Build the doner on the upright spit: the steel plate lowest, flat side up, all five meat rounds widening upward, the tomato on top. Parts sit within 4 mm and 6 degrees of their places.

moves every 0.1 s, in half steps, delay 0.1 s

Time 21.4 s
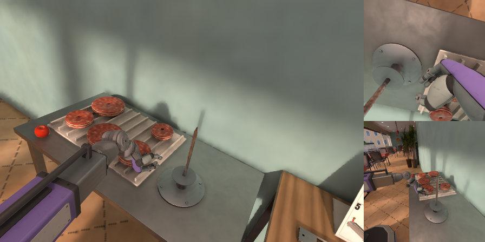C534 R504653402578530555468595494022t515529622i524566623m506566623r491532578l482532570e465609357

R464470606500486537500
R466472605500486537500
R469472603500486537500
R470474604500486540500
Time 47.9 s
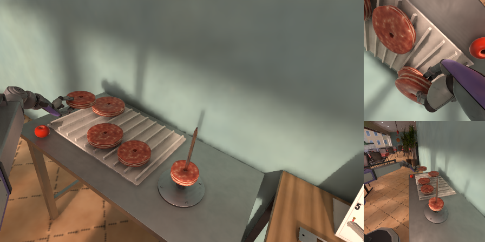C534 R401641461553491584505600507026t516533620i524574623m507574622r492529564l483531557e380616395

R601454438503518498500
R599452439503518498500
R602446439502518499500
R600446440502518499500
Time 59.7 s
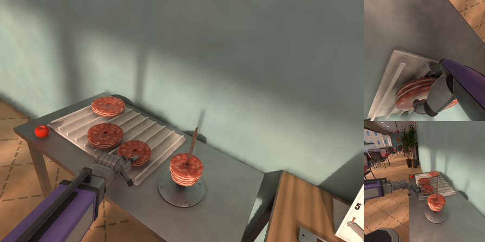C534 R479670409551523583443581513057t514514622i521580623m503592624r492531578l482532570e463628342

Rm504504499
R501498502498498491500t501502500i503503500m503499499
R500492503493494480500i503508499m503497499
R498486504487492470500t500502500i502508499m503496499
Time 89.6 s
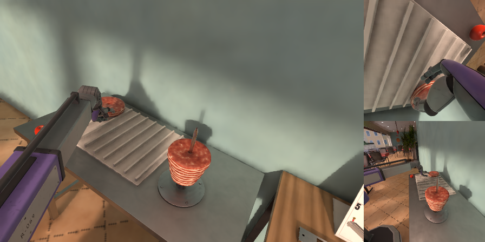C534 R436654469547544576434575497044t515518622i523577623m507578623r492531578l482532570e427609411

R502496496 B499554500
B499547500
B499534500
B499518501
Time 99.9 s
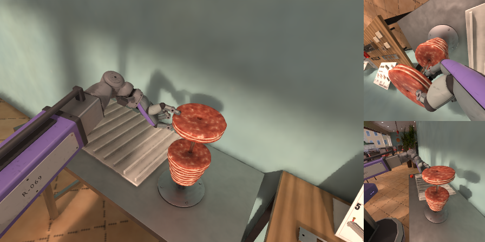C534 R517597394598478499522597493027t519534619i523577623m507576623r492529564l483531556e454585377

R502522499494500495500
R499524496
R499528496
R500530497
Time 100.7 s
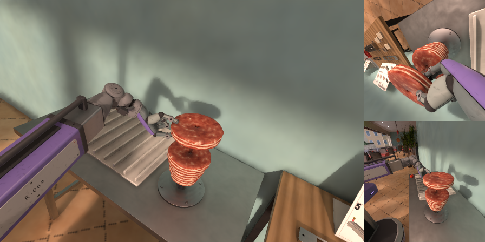C534 R516606395597477499523597490027t518534619i523577623m507576623r492529564l483531556e454593377

hold
R503500498500500500500t501524488i500484498m499485496r500500499
R503504498t500509497i500494500m500495499l500500501
R503506498t500499500i499500500m500501500r499500500l499500500
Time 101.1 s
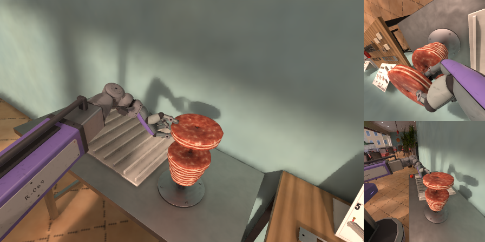C534 R517606395598479499521597490029t517533620i523577623m506576623r492528564l483531556e454593377

R503508498i499500500r499500500l501500500
R505514496t500501499i499500500r500500499l501500500
R504520495502500499500t500500499m501500500r501500500
R502518496504500512500t500498500i500501500m500502500
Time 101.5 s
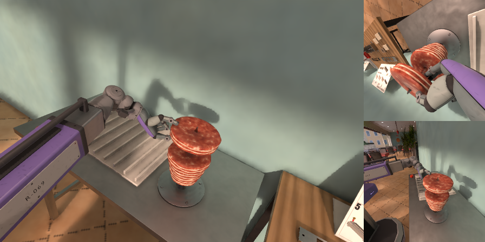C534 R517609395597478499522597490033t517532620i522580623m507579623r492528564l483531556e454596377

R499514496507500527500t499492501i501503500m500504500r500500503l500500502
R499512496509500536500t499488502i502503500r499499505l500500508
R498510497510500537500t498490502m500501500r499502508l500500506
R498514497509500538500t499494501r499501506l500501509
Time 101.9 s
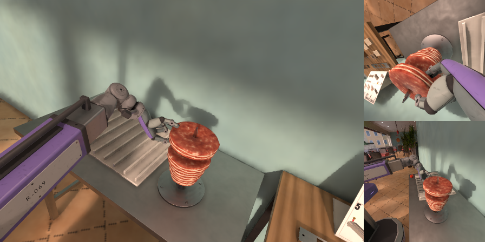C534 R517613394600497498503600495050t516521621i524586623m507585623r492528570l483530562e457590376

R498518497510500537500m499497500
R498532497507498530500i500497500m499497499r500501503
R498538497504500519500t499499500i500496500m499497499r500501503l500502504
R500530497502500509500m500497499l500501502
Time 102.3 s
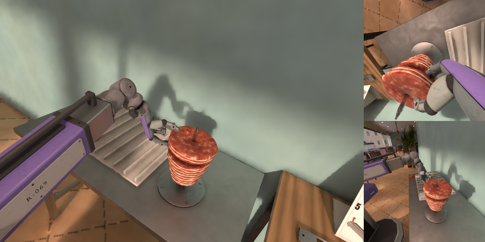C534 R516619394599516499484599500051t515518622i524585623m506584623r491530576l482531568e462588375

Ri500497500r500501502l500501502
Ri500497500l500500502
hold
Ri500499500
hold
R499498496m501500501
Ri499500500
Rm501501501
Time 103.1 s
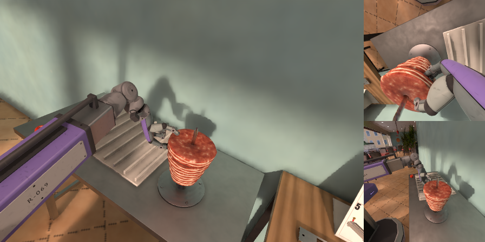C534 R516621394599517499483599500048t515518622i524583623m506581623r491531578l482532570e462589375

R499500496
hold
Rm501502500
R500498497i500501500
hold
Rm501503500
Ri500501500
Ri500502500
Rm501504499
Rm501504499
Rm501504500
Ri501502500
hold
hold
hold
Rm500504501
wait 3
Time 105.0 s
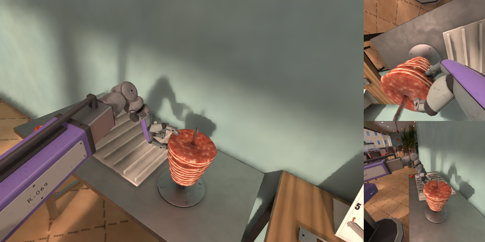C534 R516621394599517499483599500050t515518622i524583623m507582623r491531578l482532570e462589375

hold
R500500497m500505501
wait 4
Ri501502500
hold
Rm501505500
hold
Ri500502500
hold
hold
R496504498
R488508497
R483514498i500503500m500506500
R480518497
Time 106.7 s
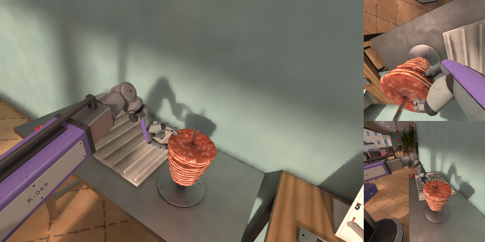C534 R514622394599517499483599500047t515518622i523580623m507580623r491531578l482532570e461590375

R479520498
R472522499i501510499m500511501
R457516499i501514499m500513501
R440502500i500504499m500501500
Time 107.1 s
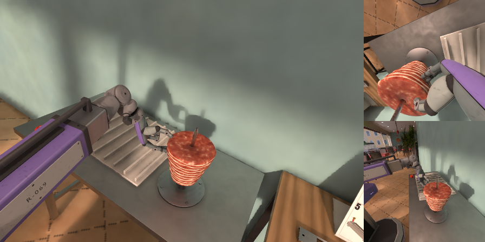C534 R509626394599517499483599500054t515518622i524587623m506588623r491531578l482532570e456593375

R446494498i500497500m500494500
R469494498i500494500m500492500
Ri500494500m500494500
Ri500496500m500496500
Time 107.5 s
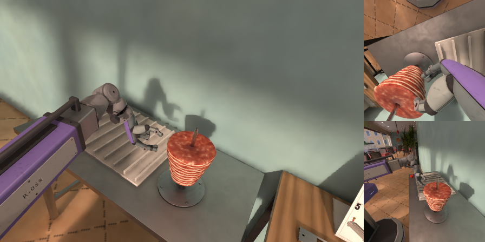C534 R502625394599517499483599500048t515518622i524582623m506581623r491531578l482532570e451592374

Ri500497500m500496500
R496500501503500500500t500494500i500503500m500503500
R466508511515502506500t500491500i500507500m500508500
R427518527532504513500t500488500i500508500m500511500
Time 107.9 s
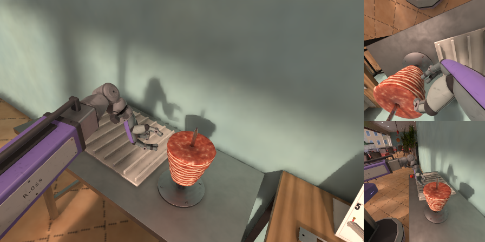C534 R500626395598518499482598503055t515513622i524584623m506582623r491531578l482532570e449592374

R401526538542506519500t500491501i500508500m500509500
R395530543544508522500t500494500
R396532545542508526500i500502500
R396532545540508527500
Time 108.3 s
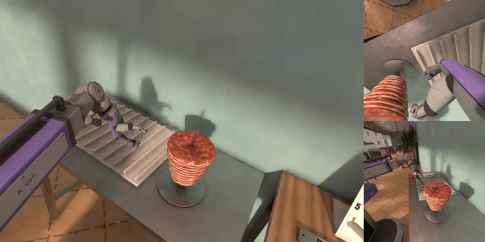C534 R481632403595531501470591529072t515504622i524592622m506591623r491531578l482532570e438593373

R397530542540508530500
R395530540538510531500
R398530541537510533500
R397532542533510535500
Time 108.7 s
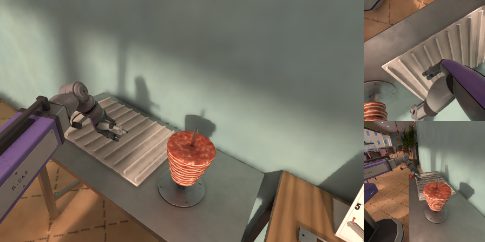C534 R462638411588547505457574552072t515504622i524591623m506591623r491531578l482532570e428595372

R395532540532512536500
R393530537530512537500
R393528537529512539500
R396526538525512541500
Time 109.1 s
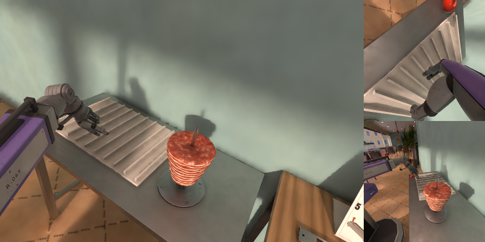C534 R441644418576565509448552568072t515504622i524591623m506591623r491531578l482532570e420598373

R394526539525514544500
R393526540523514545500
R391524538521514544500
R389524538519514546500
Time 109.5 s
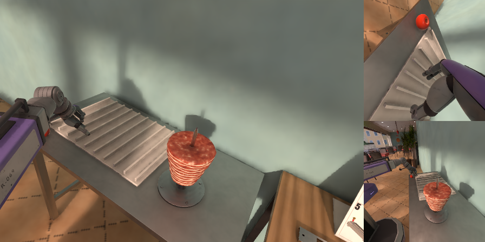C534 R421650426557581513444527578072t515504622i524591623m506591623r491531578l482532570e412601375

R389524535517516547500
R392522536516518548500
R395522536513518548500
R397522539511518549500
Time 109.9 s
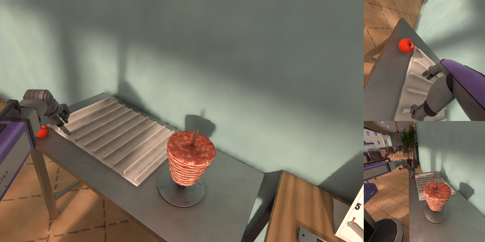C534 R400655433534593516449504586072t515504622i524591623m506591623r491531578l482532570e404606377

R395524540510518550500
R399526538508520551500
R403524534507520550500
R414522529505518546500
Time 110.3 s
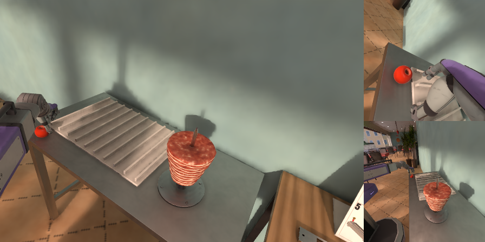C534 R380660440506598518462486591072t515504622i524591623m506591623r491531578l482532570e396613382

R443512517504512532500
R473506507
hold
hold
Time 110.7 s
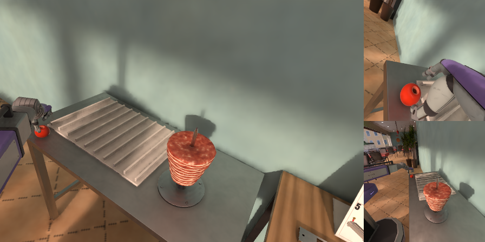C534 R372662442493598519469479593072t515504622i524591623m506591623r491531578l482532570e393616383

hold
hold
hold
R503498500
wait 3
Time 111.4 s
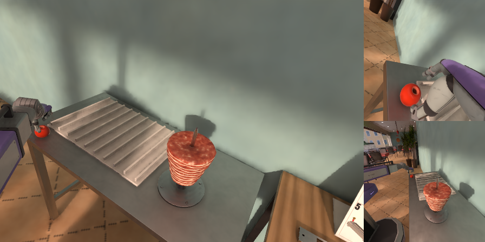C534 R372662443493598520469479593072t515504622i524591623m506591623r491531578l482532570e393616383

R497528500
R496558501
R494574505
R496562508
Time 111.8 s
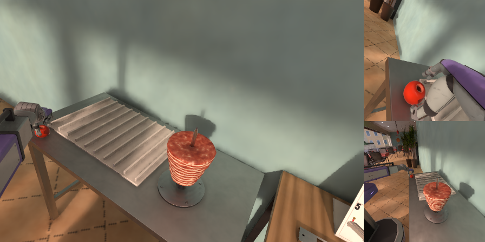C534 R371670443493598520469479593072t515504622i524591623m506591623r491531578l482532570e392623384

R499538506
hold
hold
hold
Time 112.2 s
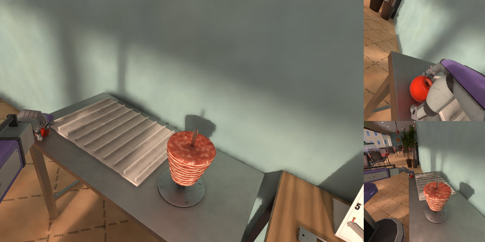C534 R371675444493598520469479593072t515504622i524591623m506591623r491531578l482532570e392627385

Rt500501500i500498500m500499500
Rt500504500i500495500m500495500
Rt500504500i500494500
Rt500504500i500493500m500495500
Rt500503500i500492500m500495500
